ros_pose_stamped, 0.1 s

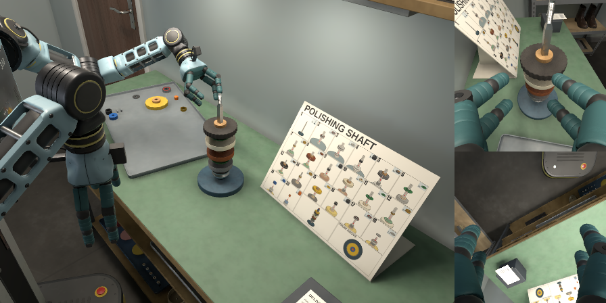R 339 -332 353, 0 0 -100, 0 100 0, 112, tips 19 -66 131, 19 66 131, -19 66 131, -19 -66 131. L 602 193 255, 34 -79 -50, -92 -39 0, 48, tips 19 32 131, 19 -32 131, -19 -30 131, -19 30 130. Base. Camera 453 -816 812, 16 78 -60, 98 -20 0
right_pose: {position: {x: 0.3387, y: -0.3321, z: 0.3527}, orientation: {x: 0.000, y: -1.000, z: -0.001, w: 0.001}}
right_gripper: {position: 0.1117}
right_thumb: {thumb_x: 0.0186, thumb_y: -0.0659, thumb_z: 0.1312}
right_index: {index_x: 0.0186, index_y: 0.0657, index_z: 0.1312}
right_middle: {middle_x: -0.0186, middle_y: 0.0657, middle_z: 0.1312}
right_ring: {ring_x: -0.0186, ring_y: -0.0657, ring_z: 0.1312}
left_pose: {position: {x: 0.6019, y: 0.1927, z: 0.2552}, orientation: {x: 0.723, y: -0.479, z: 0.415, w: 0.274}}
left_gripper: {position: 0.0482}
left_thumb: {thumb_x: 0.0186, thumb_y: 0.0323, thumb_z: 0.1307}
left_index: {index_x: 0.0186, index_y: -0.0321, index_z: 0.1309}
left_middle: {middle_x: -0.0186, middle_y: -0.0303, middle_z: 0.1308}
left_ring: {ring_x: -0.0186, ring_y: 0.0300, ring_z: 0.1304}
base: {forward: 0.0000, left: 0.0000, turn_left: 0.000}

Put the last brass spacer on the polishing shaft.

right_pose: {position: {x: 0.3388, y: -0.3321, z: 0.3526}, orientation: {x: 0.000, y: -1.000, z: 0.000, w: 0.001}}
left_pose: {position: {x: 0.5919, y: 0.2622, z: 0.2437}, orientation: {x: 0.767, y: -0.405, z: 0.440, w: 0.231}}
left_gripper: {position: 0.0486}
left_thumb: {thumb_x: 0.0186, thumb_y: 0.0325, thumb_z: 0.1307}
left_index: {index_x: 0.0186, index_y: -0.0323, index_z: 0.1307}
left_middle: {middle_x: -0.0186, middle_y: -0.0328, middle_z: 0.1312}
left_ring: {ring_x: -0.0186, ring_y: 0.0321, ring_z: 0.1308}
base: {forward: -0.0002, left: 0.0001, turn_left: 0.000}
